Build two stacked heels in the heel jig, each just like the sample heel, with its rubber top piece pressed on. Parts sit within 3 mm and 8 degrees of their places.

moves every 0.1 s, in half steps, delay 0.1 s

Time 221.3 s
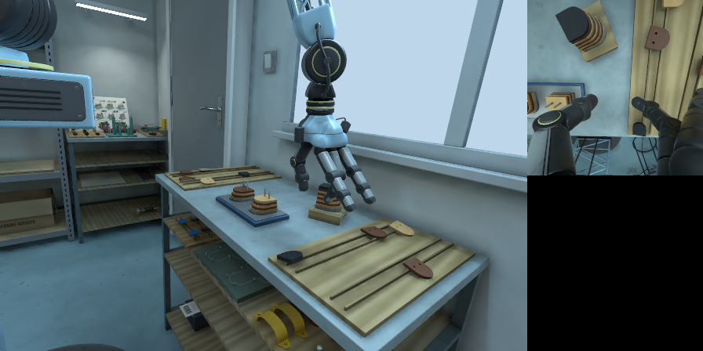C514 R536545406508599508555502416058t500458676i530625657m500539679r470624657e475375391

R583512471497512497500
R581514477497512497500
R581518483499512498500
R575530498498510499500
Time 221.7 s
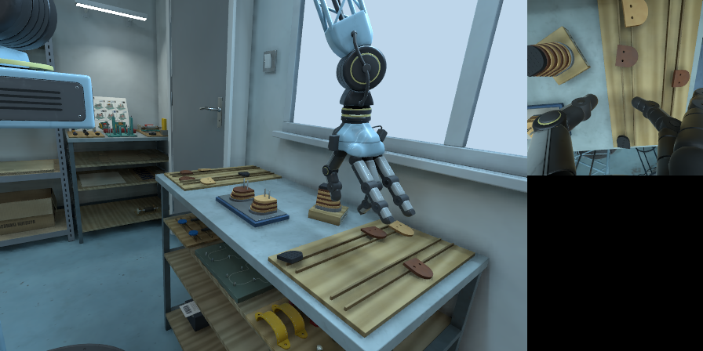C514 R554548400509599505547500412058t500458676i530625657m500539679r470624657e483383393

R567540512498508499500
R552544523
R536542520499502498500
R521530514
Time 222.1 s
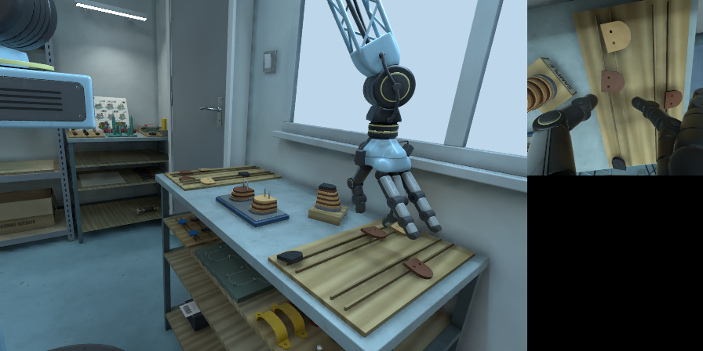C514 R569556402509600504541500409058t500458676i530625657m500539679r470624657e492395397

R510520509e511516497
R504508501501502498500e507506491
Re501500496
hold
